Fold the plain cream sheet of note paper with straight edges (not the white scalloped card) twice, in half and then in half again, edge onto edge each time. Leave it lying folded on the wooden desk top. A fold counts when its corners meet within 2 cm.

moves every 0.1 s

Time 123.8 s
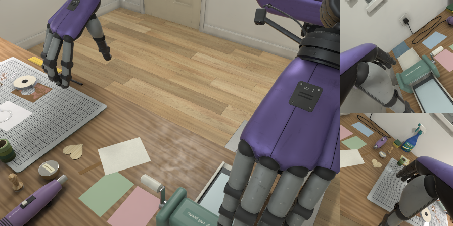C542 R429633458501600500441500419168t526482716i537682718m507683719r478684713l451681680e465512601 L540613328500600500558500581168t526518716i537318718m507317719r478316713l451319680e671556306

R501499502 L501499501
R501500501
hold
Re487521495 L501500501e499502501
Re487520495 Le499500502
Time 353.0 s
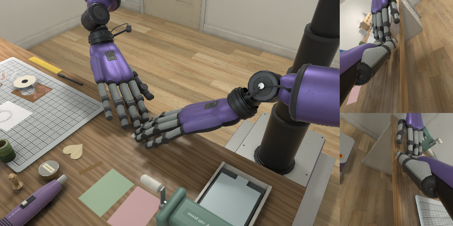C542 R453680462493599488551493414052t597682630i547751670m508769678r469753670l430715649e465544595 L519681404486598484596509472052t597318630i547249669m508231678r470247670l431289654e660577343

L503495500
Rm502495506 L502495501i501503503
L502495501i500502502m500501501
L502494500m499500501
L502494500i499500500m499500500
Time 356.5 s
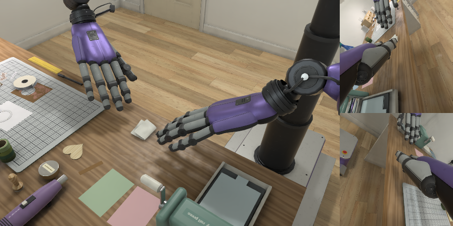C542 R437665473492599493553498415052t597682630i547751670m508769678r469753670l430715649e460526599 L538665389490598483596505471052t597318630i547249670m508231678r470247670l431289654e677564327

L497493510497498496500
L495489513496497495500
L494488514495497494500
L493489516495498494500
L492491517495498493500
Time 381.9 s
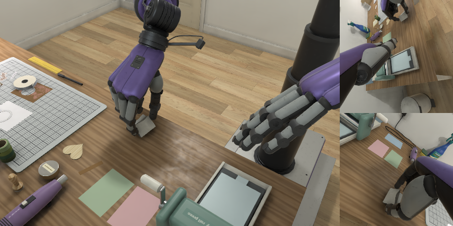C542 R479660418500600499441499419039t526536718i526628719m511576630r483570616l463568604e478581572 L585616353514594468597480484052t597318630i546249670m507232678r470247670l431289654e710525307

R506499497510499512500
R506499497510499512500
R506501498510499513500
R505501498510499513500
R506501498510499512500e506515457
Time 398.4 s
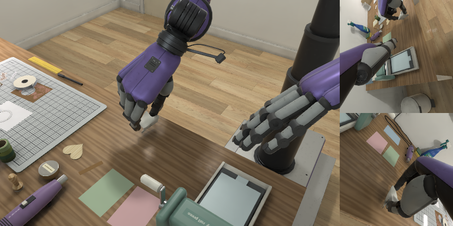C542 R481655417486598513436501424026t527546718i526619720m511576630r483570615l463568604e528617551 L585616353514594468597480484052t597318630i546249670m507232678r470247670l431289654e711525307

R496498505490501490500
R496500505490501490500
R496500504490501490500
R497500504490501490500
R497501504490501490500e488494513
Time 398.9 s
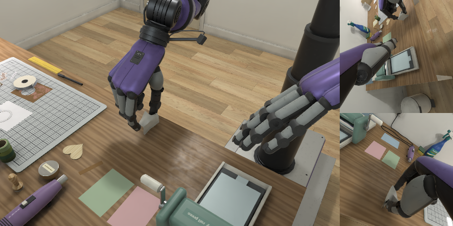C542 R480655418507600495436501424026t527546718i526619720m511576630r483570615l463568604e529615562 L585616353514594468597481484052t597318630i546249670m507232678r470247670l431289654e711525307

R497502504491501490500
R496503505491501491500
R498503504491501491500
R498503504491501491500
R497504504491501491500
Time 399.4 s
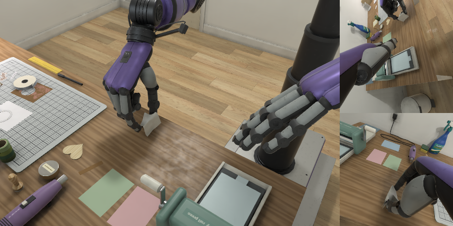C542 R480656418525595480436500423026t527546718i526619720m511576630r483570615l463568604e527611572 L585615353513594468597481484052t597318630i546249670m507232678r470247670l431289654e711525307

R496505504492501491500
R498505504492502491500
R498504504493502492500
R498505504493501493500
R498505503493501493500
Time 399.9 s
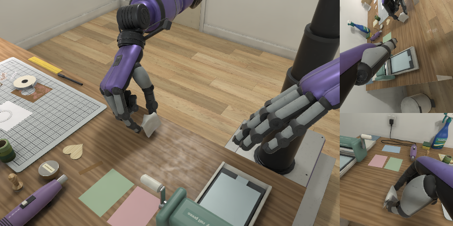C542 R480658418540586467436500423026t527546718i526619720m511576630r483570615l463568604e527609579 L585615353513594468597481484052t597318630i546249670m507232678r470247670l431289654e711525307

R498505503494501494500
R499504503495501494500
R499505503495501494500
R499505503495501495500
R499504503496501496500
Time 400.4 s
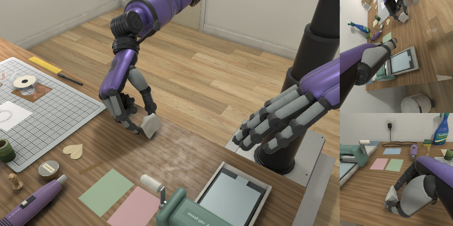C542 R479660419549577459436500423026t527546718i526619720m511576630r483570615l463568604e527608582 L585616353513594468597481484052t597318630i546249670m507232678r470247670l431289654e711525307

R500502502
hold
hold
hold
R500500502
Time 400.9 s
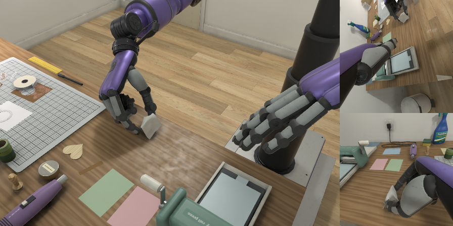C542 R479661419549576458435500424026t527546718i526619720m511576630r483570615l463568604e528608582 L585616353514594468597480484052t597318630i546249670m507232678r470247670l431289654e711525307

R499501502
R498501503
R498501503
R498501503
R498501503
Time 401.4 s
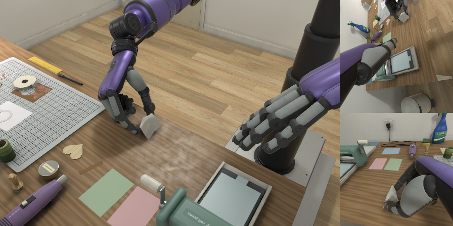C542 R478662420549576458435500424026t527546718i526619720m511576630r483570615l463568604e527607582 L585615353514594468597480484052t597318630i546249670m507232678r470247670l431289654e711525307

R497502503
R497503504
R497502504
R497502503
R497501503
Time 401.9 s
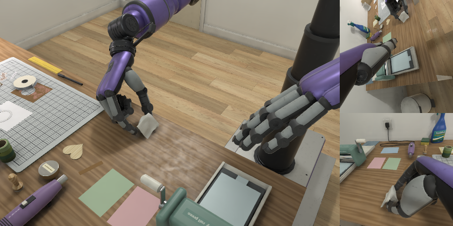C542 R476663421549576458435500424026t527546718i526619720m511576630r483570615l463568604e526607583 L585615353514594468597481484052t597318630i546249670m507232678r470247670l431289654e711525307

R497501503
R497501503
R498502502
R498502502
R498501502
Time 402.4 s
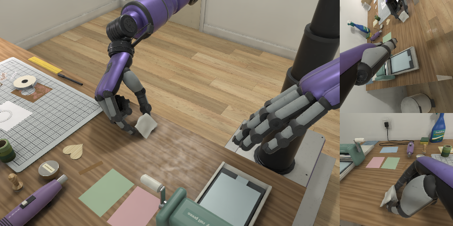C542 R474664422549576458435500424026t527546718i526619720m511576630r483570615l463568604e526607583 L585616353514594468597481484052t597318630i546249670m507232678r470247670l431289654e711525307

hold
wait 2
Rt500492500i500507500
Rt500484500i500516500
Rt500477500i500523500
Rt500474500i500525500
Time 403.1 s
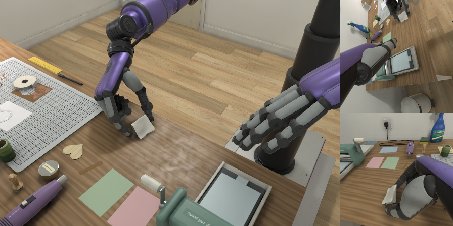C542 R474664422549577458435500424049t526530718i526635720m511577630r483570615l463568604e526607583 L585616353514594468597480484052t597318630i546249670m507232678r470247670l431289654e711525307

Rt500476500i500523500
hold
hold
hold
hold
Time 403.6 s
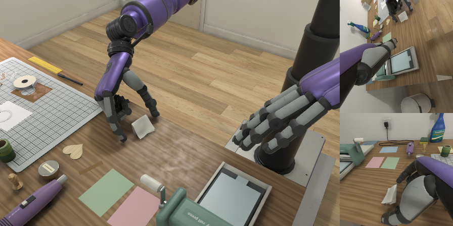C542 R474664422549577458435500424084t526506718i526657720m511577630r483570615l463568604e526607583 L585616353514594468597480484052t597318630i546249670m507232678r470247670l431289654e711525307

hold
R500499501
R499498502
R497497503
R494494505
R492492507
R490490509
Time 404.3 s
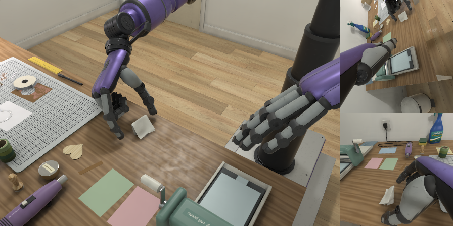C542 R471662424549577458435500424084t526506718i526657720m511577630r483570615l463568604e524605584 L585616353514594468597480484052t597318630i546249670m507232678r470247670l431289654e711525307

R490490510
R489489510
R488489510500499500500
R487488510500498501500
R488488511500496502500
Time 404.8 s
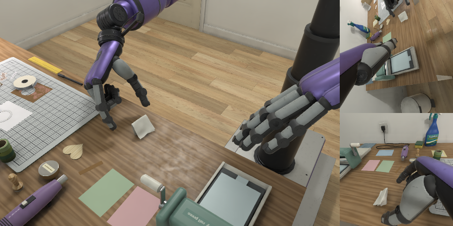C542 R465657428549577459436499423084t526506718i526657720m511577630r483570615l463568604e519602588 L585616353514594468597480484052t597318630i546249670m507232678r470247670l431289654e711525307

R489488511500495504500
R489488512500494505500
R490489512500493505500
R491489511500492506500
R493490510500492506500
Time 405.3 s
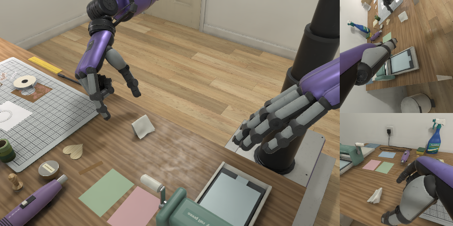C542 R459651435545582464446493416084t526506718i526657720m511577630r483570615l463568604e512596592 L585616353514594468597480484052t597318630i546249670m507232678r470247670l431289654e711525307

R494490509500493505500
R495492509500494505500
R496494507500495503500
hold
hold
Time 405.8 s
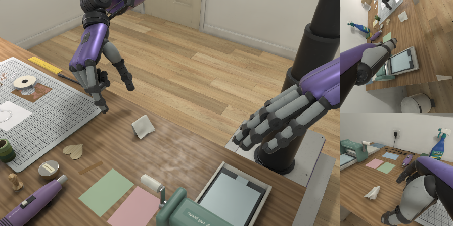C542 R456648438542585469455489411084t526506718i526657720m511577630r483570615l463568604e507592594 L585615353514594468597480484052t597318630i546249670m507232678r470247670l431289654e711525307

hold
R501499501500500500500
R501499501
R501499501
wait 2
Rt508504501i500506499m500499501
R501499501t555535499i503531493m499499526r499499509l501500502
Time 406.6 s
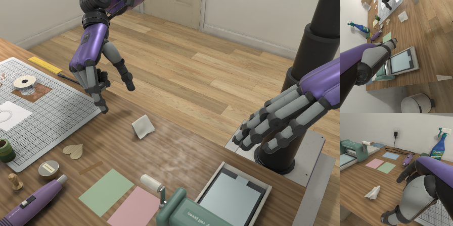C542 R456648438542585469455490411084t528507718i526659720m511576631r483570615l463568604e507592594 L585615353514594468597480484052t597318630i546249670m507232678r470247670l431289654e711525307

Rt592579477i510556481m496551579r497516561l499501528
Rt586618444i514566468m495644576r489590594l487538570
Rt527629421i516556462m498676521r488668552l470611564
Rt478599434i511534472m501627472r491652498l465634517
Ri506518482r497581468l475599475
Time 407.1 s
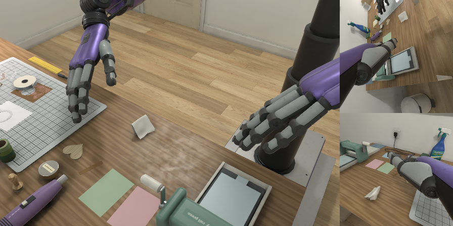C542 R456648438542585468455489411051t611673633i546746675m507755691r470735688l430690670e507592593 L585616353514594468597480484052t597318630i546249670m507232678r470247670l431289654e711525307

Rt486514491m501515487l495541472
Rt492504500m500510491r499514486l503513487
R499500503501499501500i500501499m500508492l504506494 L498502503
R494500508501497503500 L493506507501501501500e491504501
R490500511500495504500 L489510511501501502500
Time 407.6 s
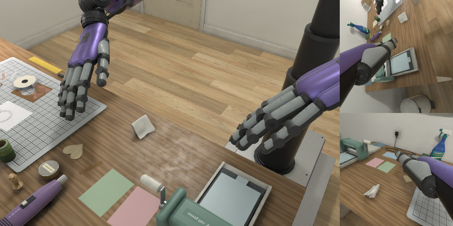C542 R454648440540587470458489410052t598682630i547751669m508768678r469753671l430715648e506591594 L583617354513594469597481483052t597318630i546249670m507232678r470247670l431289654e709526307

R488500513500494505500 L487511513500501502500
R489501514500494505500 L486513514500502502500
R488502515501494506500 L485514515501502503500
R488503515501494506500 L483515516502502504500
R487502516501493506500 L480516516501502504500e484515505
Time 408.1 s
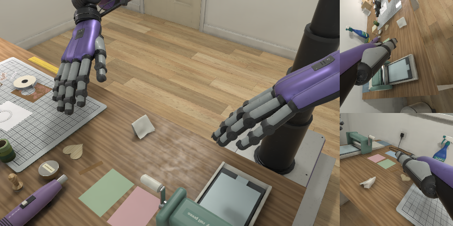C542 R447649448534591475471484406052t598682630i547751669m507768678r469753671l431715648e503588596 L574625361509595470597485481052t597318630i546249670m507232678r470247670l431289654e701533309

R487502517501492506500 L479518517501502504500
R486503518501492507500 L479518518501502504500
R487504518501492507500 L479518519502502504500
R488504518502492507500 L479518520502502505500
R488504517502492507500 L478520519502502505500e486519509
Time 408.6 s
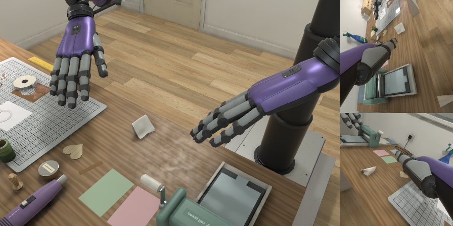C542 R439652457524595480488482402052t598682630i547751669m507768678r469753671l431715648e499584598 L562636371504596473597489478052t597318630i546249670m507232678r470247670l432289654e691542313

R489505517502491508500 L478521520502502505500
R490506516502491508500 L477520519501502505500
R490506516502491508500 L477520520501502505500
R489506516501491507500 L477520520502502506500
R490507516501491507500 L478520519502503506500e490518512
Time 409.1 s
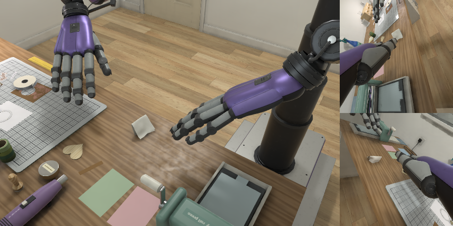C542 R432655466513598484508483402052t598682630i547751669m507768678r469753671l431715648e496580600 L549647381499597475597495475052t597318630i546249670m507232678r470247670l431289654e680553320

R492508515501492507500 L479520519502503506500
R493509515502492508500 L479519519502502506500
R493509515502492508500 L480520519502502506500
R494509514502492508500 L479520519502502506500e490518513
R495509514501492507500 L479519518502502505500
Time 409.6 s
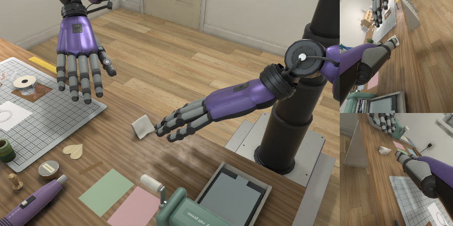C542 R427660474500599486527487405052t598682630i547751669m507768678r469754671l431715648e495578601 L536658391492597478596501471052t597318630i546249670m507232678r470247670l432289654e673562327

R495510514501492507500 L480517516501502505500
R495510512501493506500 L480514516
R497509511501493506500 L482514516
R498508510501494506500 L482512516501500503500
R498508509501494506500 L482510515
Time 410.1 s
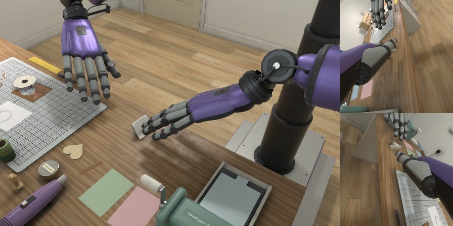C542 R424666480490599486541491409052t598682630i547751669m507768678r469753671l431715649e496578603 L526666399490597479595503470052t597318630i546249670m507232678r470247670l431289654e664569335

R498507508501495505500 L483507515e485506512
R499506507501495504500 L484505514
R499505506501497503500 L488503509
hold
L500499501
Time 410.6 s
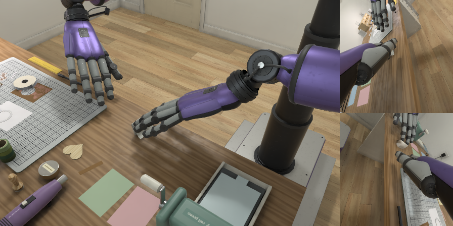C542 R422668482485598486547495412052t598682630i547751669m507768678r469754671l431715649e496577603 L519669403489597479595504470052t597318630i546249670m507232678r470247670l431289654e657572341

hold
hold
L500499502
L498498503
L497497503
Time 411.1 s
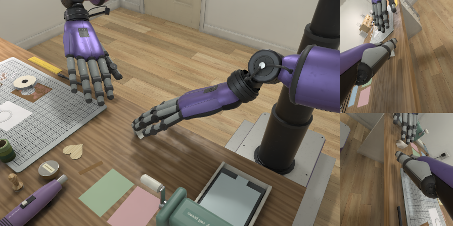C542 R423668482485598486546495412052t598682630i547751669m507768678r469754671l431715649e496577603 L519668404488597480595506470052t597318630i546249670m507232678r470247670l431289654e658573341

L496498504
L495498506
L495499506
L495499506
L495500505
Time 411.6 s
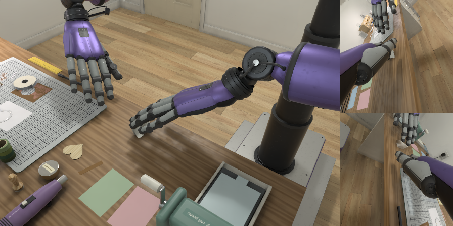C542 R423668482485598486546495412052t598682630i547751669m507768678r469754671l431715649e496577603 L516668406488597480595505470052t597318630i546249670m507232678r470247670l432289654e655573343

L495501506
L495501506
L495501507
L495501506
L495502505
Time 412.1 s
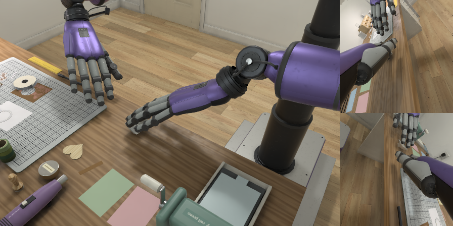C542 R423668482485598486546495412052t598682630i547751669m507768678r469754671l431715649e496577603 L512669409489597480595505470052t597318630i546249670m507232678r470247670l431289654e651574346

L495502505e492497503
L495502506
L495502506
L496503505
L497502503
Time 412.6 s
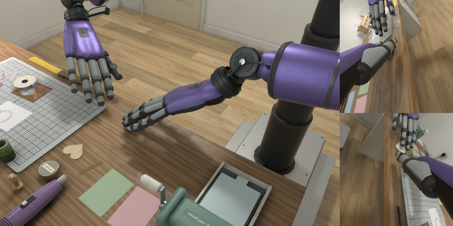C542 R423668482485598486546495412052t598682630i547751669m507768678r469754671l431715649e496577603 L509671411489597480595505470052t597318630i546249670m507232678r470247670l431289654e648574348

L499500503
hold
L501499501
hold
hold
hold
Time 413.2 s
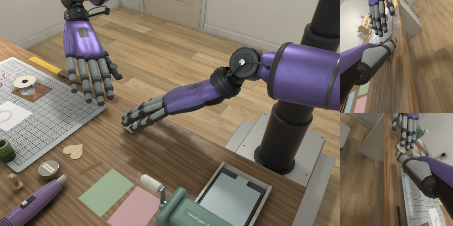C542 R423668482485598486546495412052t598682630i547751669m507768678r469754671l431715649e496577603 L509671412488597480595506470052t597318630i546249670m507232678r470247670l431289654e648574349

hold
hold
L501494499500502500500
L502489496
L502486494501503500500
L504489493501503499500
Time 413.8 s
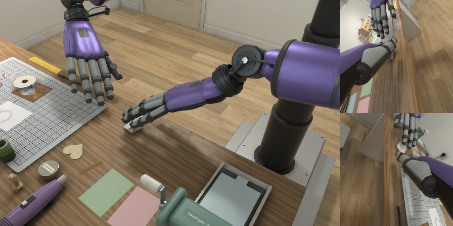C542 R423668482485598486546495412052t598682630i547751669m507768678r469754671l431715649e496577603 L509667410487597481594506466052t597318630i546249670m507232678r470247670l432289654e649572346

L505492490501502499500
L508495489501502499500
L510496488501503499500
L510496487501503499500
L511496485501502498500e503483486
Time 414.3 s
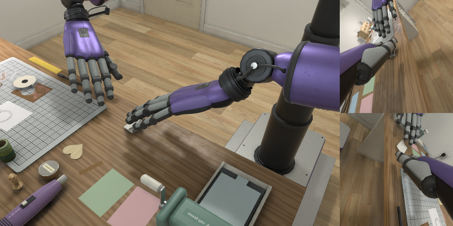C542 R423668482485598486546495412052t598682630i547751669m507768678r469754671l431715649e496577603 L513664403486598482592506461052t597318630i546249670m507232678r470247670l432289654e653566339

L513498485501502498500
L514498486
L517499487501501499500
L517500486
L516501486500501498500e507487488
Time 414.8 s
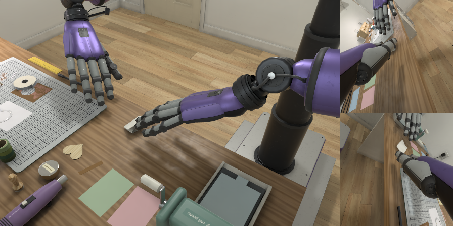C542 R423668482485598486546495412052t598682630i547751669m507768678r469754671l431715649e496577603 L521664395486598484591506459052t597318630i546249670m507232678r470247670l431289654e661562332

L515501487500501498500
L513500488
L509499494
L504500499
hold
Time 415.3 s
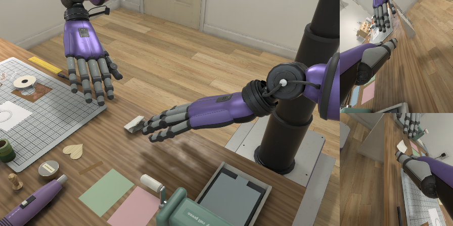C542 R423668482485598486546495412052t598682630i547751669m507768678r469754671l431715649e496577603 L525664391487598484591506458052t597318630i546249670m507232678r470247670l431289654e666560328

hold
L497493503498500498500
L494488505496500496500
L491485507495501495500
L490486507494501495500e465478505
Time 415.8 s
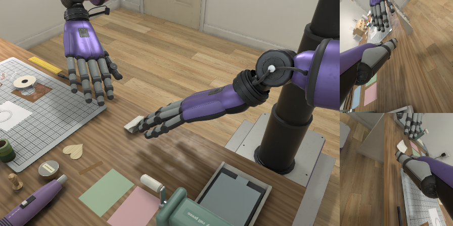C542 R423668482485598487546495412052t598682630i547751669m507768678r469754671l431715649e496577603 L523661392492598480591499458052t597318630i546249670m507232678r470247670l432289654e658556329

L490486507494501495500
L490486507494501495500
L490489507495501495500
L489491508495501496500
L489493508496501497500
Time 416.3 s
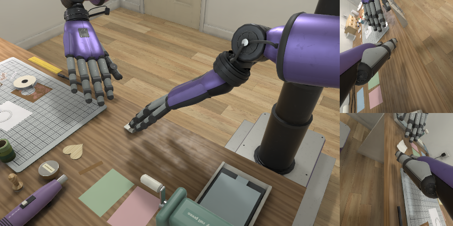C542 R423668482485598487546495412052t598682630i547751669m507768678r469754671l431715649e496577603 L517654394502595469589485458052t597318630i546249670m507232678r470247670l432289654e642547334

L490494508497501497500
L491495507497500498500
L492496507
L492498507499500501500
L493501507
